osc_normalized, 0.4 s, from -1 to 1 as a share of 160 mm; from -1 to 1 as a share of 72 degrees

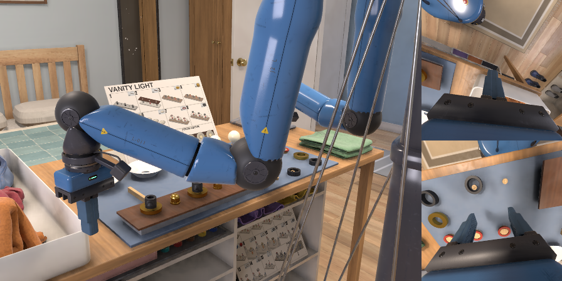R 380 -311 885, 0 1 -100, 21 98 1, 70. L 370 420 930, 0 0 -100, 0 100 0, 0. Base. Camera -226 811 1319, 58 -75 -31, -79 -61 0

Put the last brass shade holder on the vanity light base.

[-0.082, -0.642, -0.078, 0.000, 0.000, 0.000, -0.49, 0.000, 0.000, 0.000, 0.000, 0.000, 0.000, 1.00, 0.000, 0.000, 0.000]
